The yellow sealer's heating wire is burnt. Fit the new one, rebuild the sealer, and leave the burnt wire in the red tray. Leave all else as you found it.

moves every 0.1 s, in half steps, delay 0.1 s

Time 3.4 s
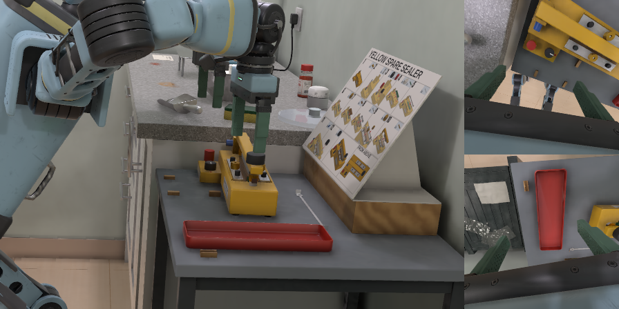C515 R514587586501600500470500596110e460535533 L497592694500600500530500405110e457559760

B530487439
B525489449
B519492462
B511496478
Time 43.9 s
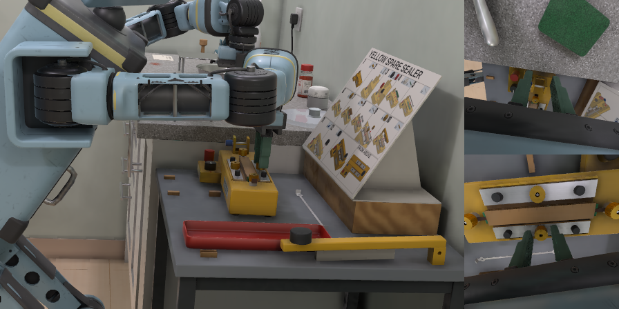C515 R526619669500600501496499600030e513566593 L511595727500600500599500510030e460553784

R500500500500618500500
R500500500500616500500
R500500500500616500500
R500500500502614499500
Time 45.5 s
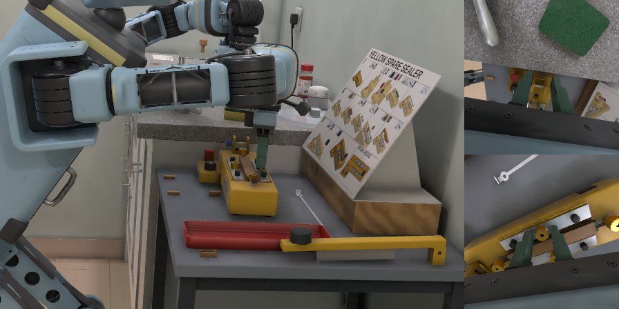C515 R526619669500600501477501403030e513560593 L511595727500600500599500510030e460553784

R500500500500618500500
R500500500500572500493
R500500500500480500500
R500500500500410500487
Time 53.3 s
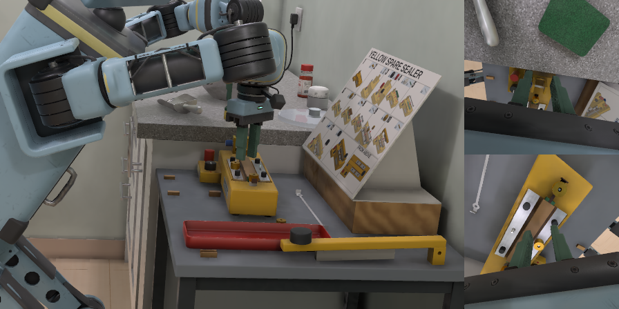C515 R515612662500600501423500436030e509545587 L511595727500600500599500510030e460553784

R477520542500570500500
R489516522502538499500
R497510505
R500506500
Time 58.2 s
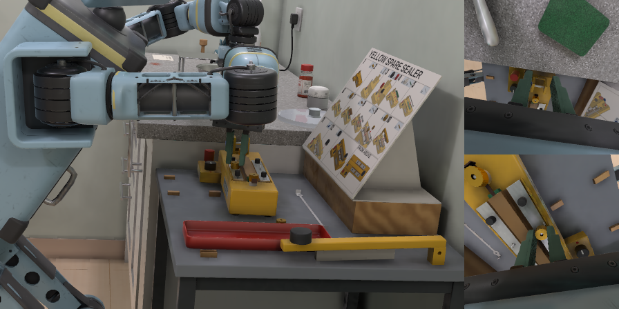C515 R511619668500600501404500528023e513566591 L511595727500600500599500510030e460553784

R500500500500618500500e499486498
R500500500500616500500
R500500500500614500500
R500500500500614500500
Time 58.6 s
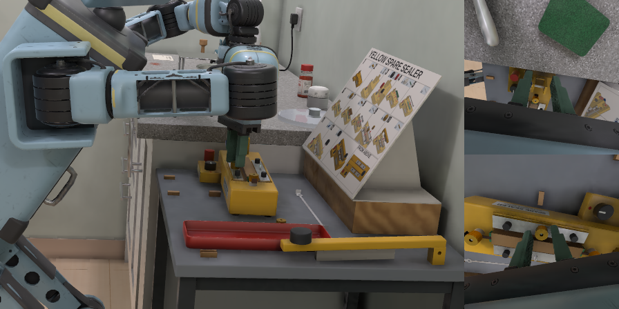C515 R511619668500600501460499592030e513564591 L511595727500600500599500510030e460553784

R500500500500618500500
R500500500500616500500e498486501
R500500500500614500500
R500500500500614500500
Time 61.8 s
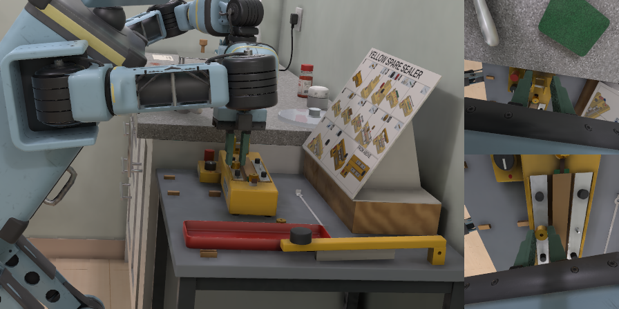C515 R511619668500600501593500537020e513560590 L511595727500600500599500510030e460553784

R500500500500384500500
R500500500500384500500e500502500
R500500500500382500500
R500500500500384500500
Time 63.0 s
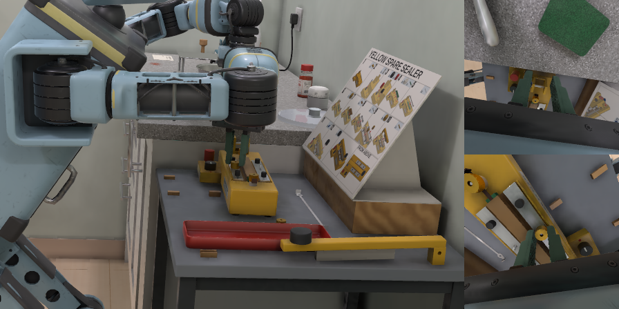C515 R512619668500600501401500517020e513567591 L511595727500600500599500510030e460552784

hold
R500500500500548500514e500490500
R500500500500596500510
R500500500500614500500
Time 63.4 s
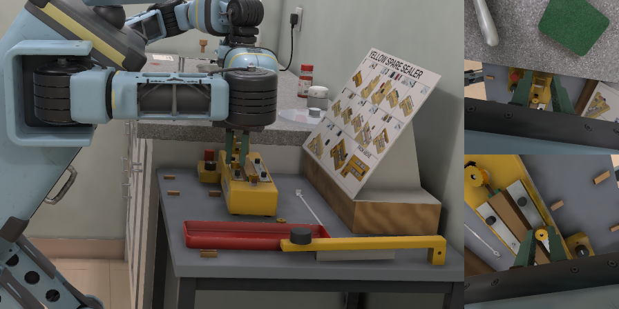C515 R512619668500600501404500528027e513566591 L511595727500600500599500510030e460553784

R501498502502618499500
R500500500500618500500e499488498
R500500500500616500500
R500500500500614500500
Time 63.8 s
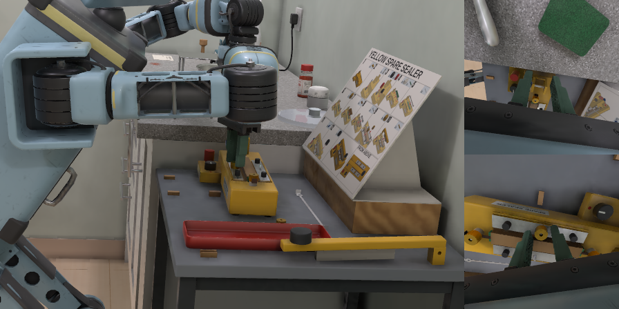C515 R511619668500600501460499592030e513564591 L511595727500600500599500510030e460553784

R500500500500616500500
R500500500500616500500e499490498
R500500500502614499500
R500500500500614500500
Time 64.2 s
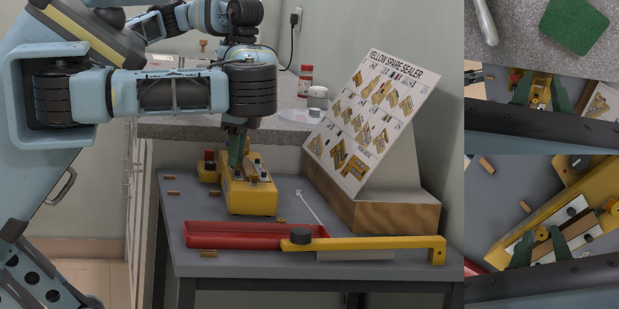C515 R511619668500600501544499590030e513563591 L511595727500600500599500510030e460553784

R500502500500614500500e499486498
R500500500500616500500
R500500500500616500500
R500500500500618500500
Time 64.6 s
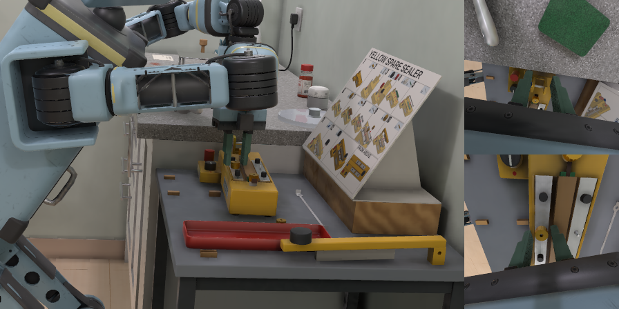C515 R511619668500600501599500514030e513560591 L511595727500600500599500510030e460553784

R500500500500618500500e497484500
R500500500500618500500
R500500500500618500500
R500500500502618499500e496480501
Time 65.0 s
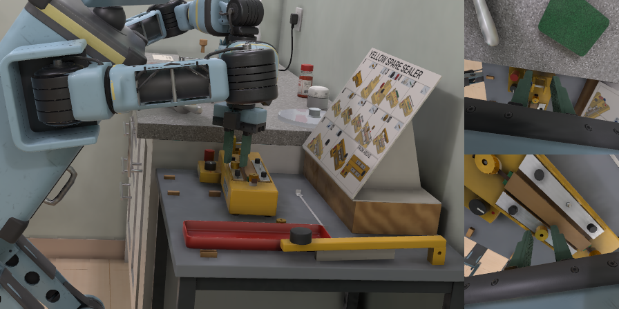C515 R511619668500600501580500440030e512557591 L511595727500600500599500510030e460553784

R500500500500620500500
R500500500500618500500
R502500499500620500500
R500500500500618500500
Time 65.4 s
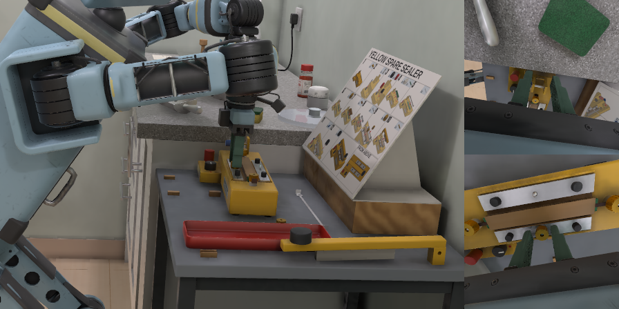C515 R511619668500600501504501400030e511554591 L511595727500600500599500510030e460553784

R500500500500618500492e493472503
R500500500500556500500
R500498500500460500484
R500500500500400500500
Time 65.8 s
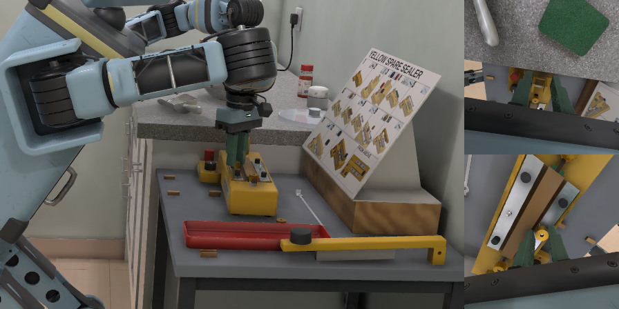C515 R511619668500600501441501419020e510550592 L511595727500600500599500510030e460553784

R502500499500382500500
R500500500500380500500
R500500500500380500500
R501500502500382500500
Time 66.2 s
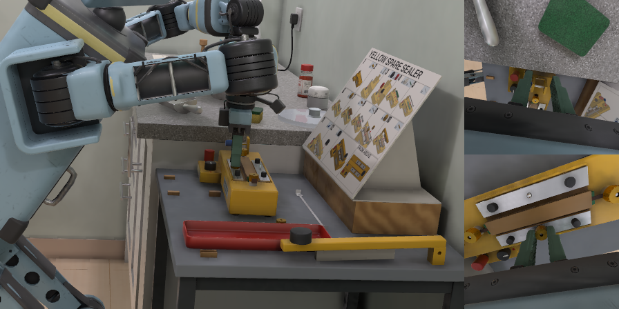C515 R511619668500600501524501403019e512555591 L511595727500600500599500510030e460553784

R501500502500382500500e502508499
R501500502500382500500
R501500502500380500500
R501500502500380500500
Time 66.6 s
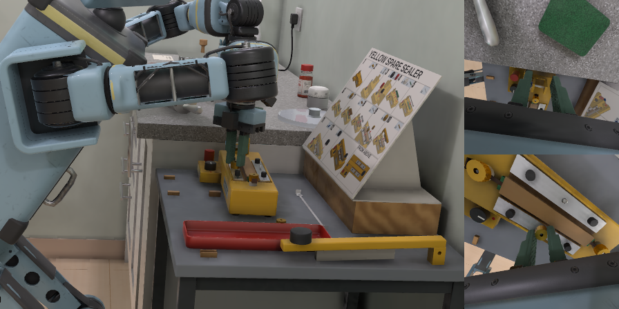C515 R511619668500600501591500458019e512558591 L511595727500600500599500510030e460553784

R501500502502380499500
R501500502500382500500
R500500503500384500500e501508502
R498500501500386500500
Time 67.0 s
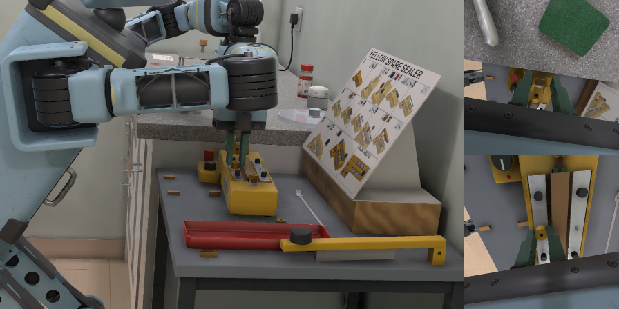C515 R512619668500600500590500544019e513561591 L511595727500600500599500510030e460553784

R498500501501386502500
R498500501501386502500
R498500501500384500500e500506497
R498500501500384500500
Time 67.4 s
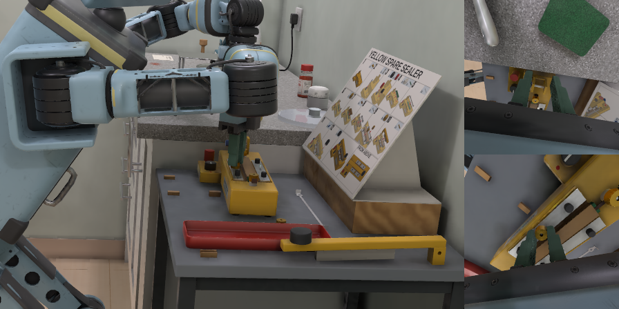C515 R512619668500600501535499594019e513563591 L511595727500600500599500510030e460553784

R498500501500384500500
R498500501500384500500
R498500501500384500500
R498500501500384500500
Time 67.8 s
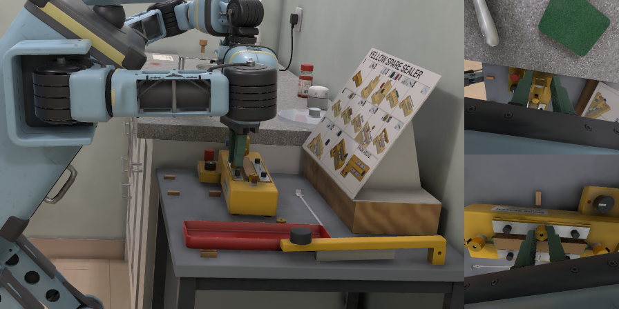C515 R512619668501600501442499581019e513566590 L511595727500600500599500510030e460552784

R498500501500384500500
R500500500500400500500
R500500500500444500500
R500500500500482500500
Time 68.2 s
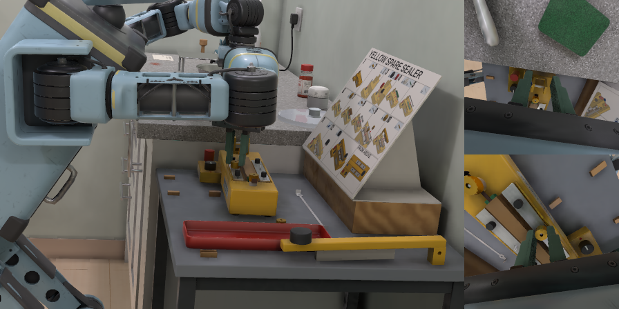C515 R512619668500600501402500518019e513567590 L511595727500600500599500510030e460552784

hold
hold
R500500500500548500515
R500500500500594500511
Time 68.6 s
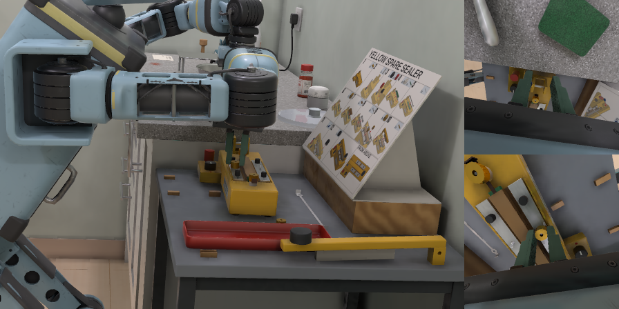C515 R512619668500600501402500519019e513567590 L511595727500600500599500510030e460552784

R500500500500612500500
R500500500500612500500
R500500500500614500500e500492503
R500500500500614500500
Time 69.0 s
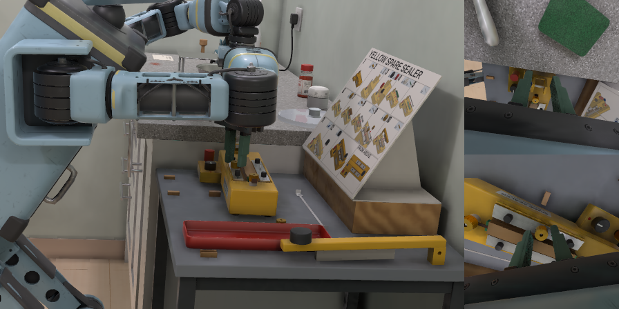C515 R512619668501600501448500585030e513566591 L511595727500600500599500510030e460552784

R500500500501614502500
R500500500501616502500e499488498
R500500500500618500500
R500500500500616500500
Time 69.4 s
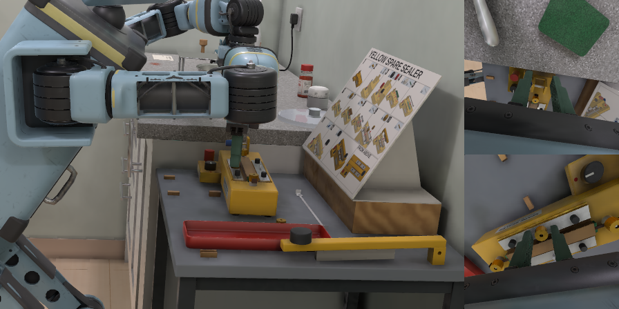C515 R512619668500600501532499595030e513564591 L511595727500600500599500510030e460552784

R500500500500614500500
R500500500500614500500
R500500500500614500500e499488498
R500500500500616500500
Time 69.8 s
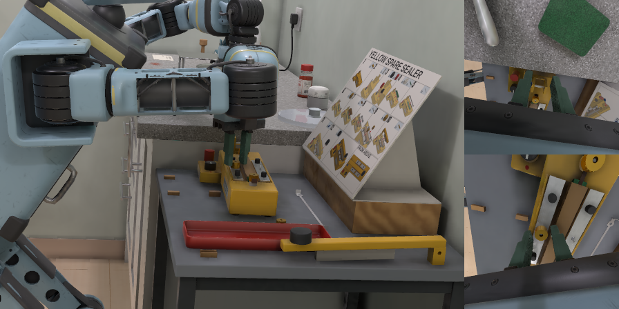C515 R512619668500600501593500537030e513563591 L511595727500600500599500510030e460552784

R500500500500616500500
R500500500500616500500
R500500500500616500500e498486501
R500500500500616500500
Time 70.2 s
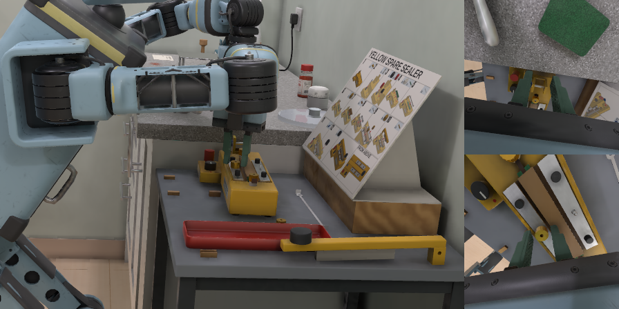C515 R512619668500600501588500453030e513561591 L511595727500600500599500510030e460552784

R500500500500618500500
R500500500500618500500
R500500500500618500500
R500500500500618500500e497482503
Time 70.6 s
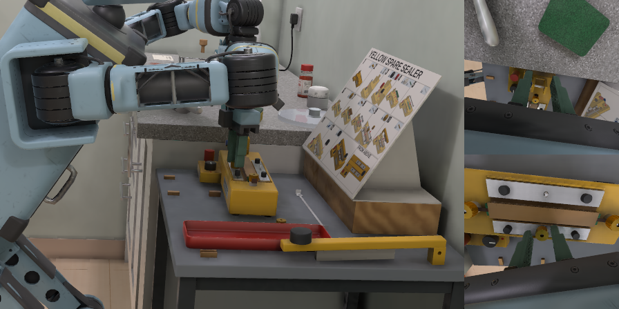C515 R512619668500600501519501402030e512559591 L511595727500600500599500510030e460552784

R500500500500620500500
R500500500500620500500
R499502498500574500492
R500500500500480500500
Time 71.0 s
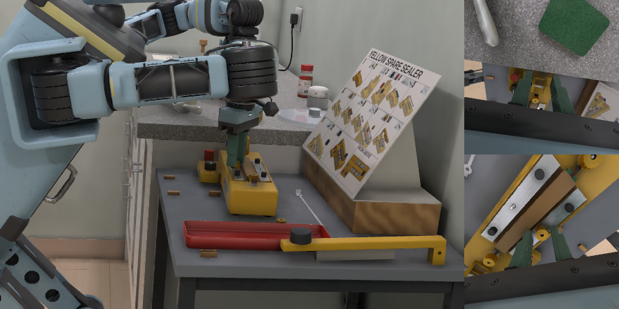C515 R511619668500600501438501421030e512555591 L511595727500600500599500510030e460552784

R500498500500408500488
R500500500500384500500
R500500500499382498500e501508502
R501500502500380500500
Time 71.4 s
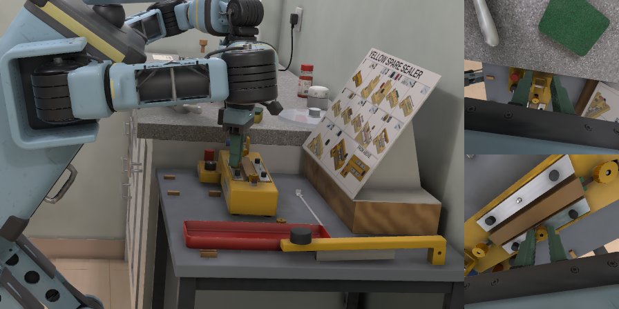C515 R511619668500600501486501401020e512558591 L511595727500600500599500510030e460552784

R501500502500382500500
R501500502500382500500
R501500502500382500500
R501500502500382500500
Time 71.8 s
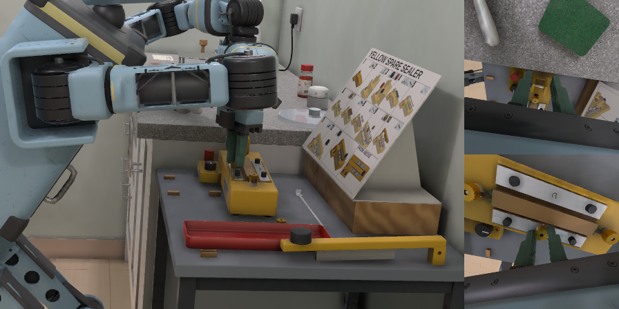C515 R511619668500600501576500435020e513561591 L511595727500600500599500510030e460552784

R501500502500386500500e500502497
R501500502502384499500
R500500503500384500500
R500500503500384500500
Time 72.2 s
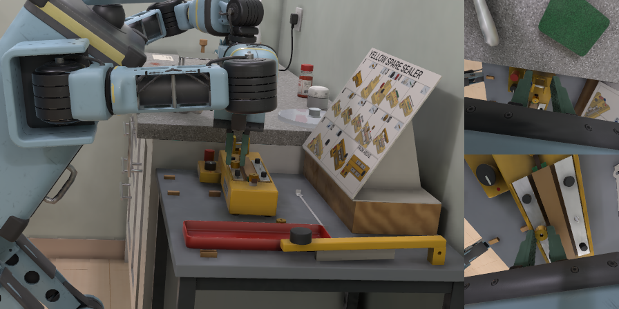C515 R512619668500600501598499517020e513563591 L511595727500600500599500510030e460552784

R500500503501384502500
R498500501501386502500
R498500501500388500500
R498500501500384500500
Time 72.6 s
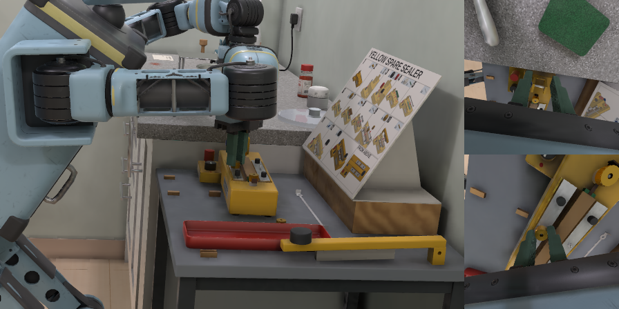C515 R512619668500600501560499580020e513565590 L511595727500600500599500510030e460552784

R498500501500382500500e500502497
R498500501500384500500
R498500501500386500500
R498500501498386501500
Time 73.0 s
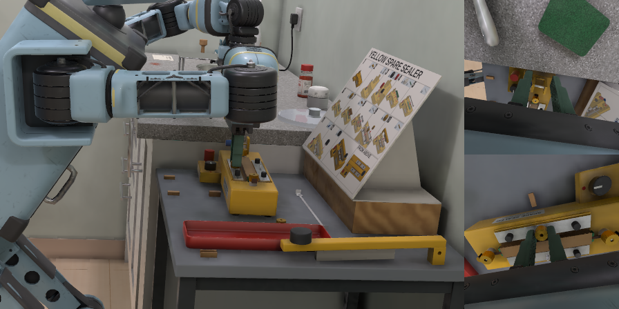C515 R512619668501600501477499597020e513566590 L511595727500600500599500510030e460552784

R498500501498386501500
R498500501500386500500
R498500501500390500500
R500500500500426500500
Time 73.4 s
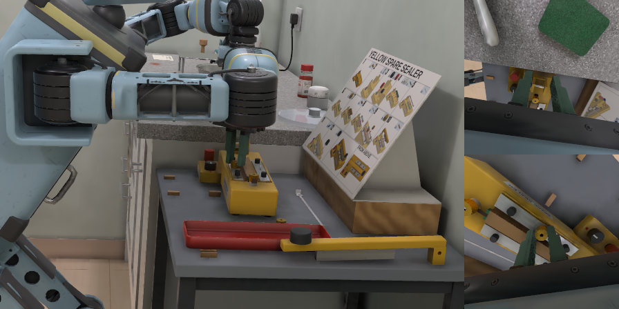C515 R512619668501600501411500547020e513568591 L511595727500600500599500510030e460552784

R500500500500470500500
R500500500500494500500
hold
R500500500500504500514e500492503
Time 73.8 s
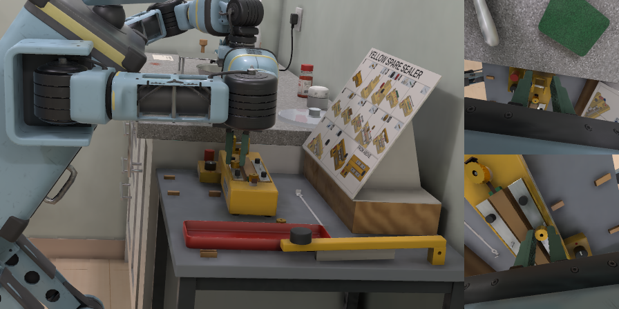C515 R512619668500600501401500515020e513568591 L511595727500600500599500510030e460552784

R500500500500538500510e500490503
R500500500500582500500
R500500500500606500500
R500500500500614500500
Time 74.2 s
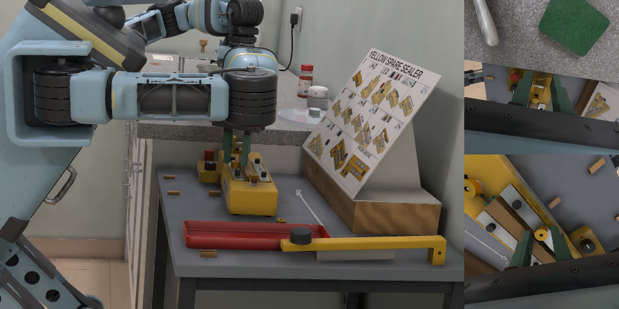C515 R512619668501600501415500553030e513567591 L511595727500600500599500510030e460552784

R500500500500614500500
R500500500500612500500e499490496
R500500500500614500500
R500500500500618500500
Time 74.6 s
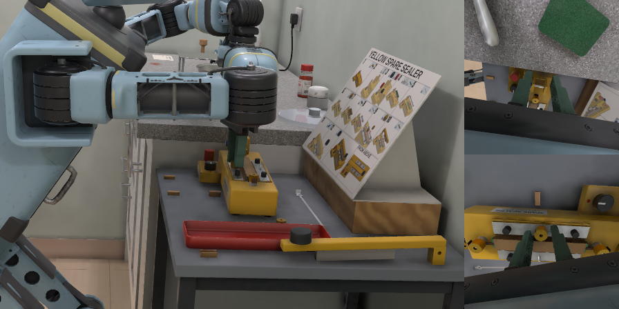C515 R511619668500600500473500596030e513566591 L511595727500600500599500510030e460552784

R500502500500618500500
R500500500502614499500e499490496
R500500500502614499500
R500498500500614500500
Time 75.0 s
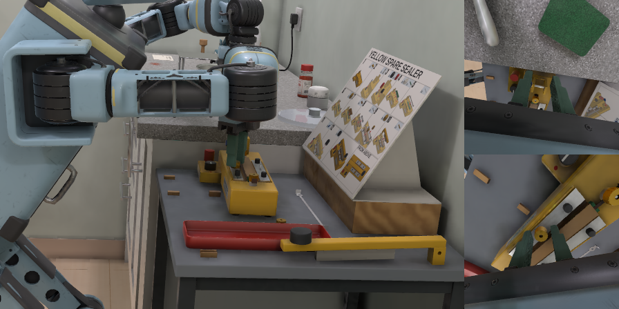C515 R512619668501600501566499576030e513564591 L511595727500600500599500510030e460552784

R500500500501614502500
R500500500500616500500e499488498
R499500498500618500500
R500500500500616500500
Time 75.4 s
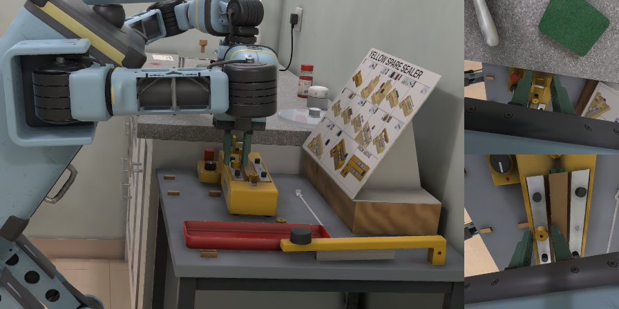C515 R512619668500600501600500510030e513563591 L511595727500600500599500510030e460552784

R500500500500614500500
R500500500500616500500e498484501
R500500500500618500500
R500500500500620500500
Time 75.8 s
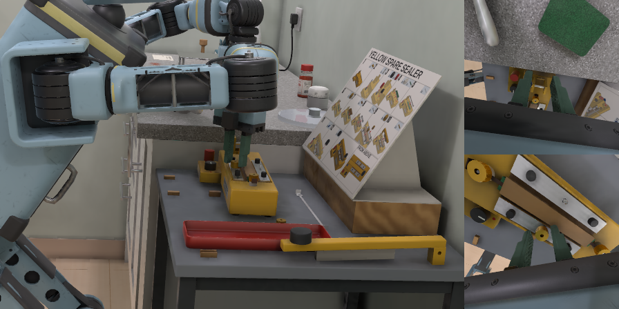C515 R511619668500600501563501423030e513560591 L511595727500600500599500510030e460552784

R500500500500620500500
R500500500500620500500
R500500500500618500500e497482503
R500500500500618500500
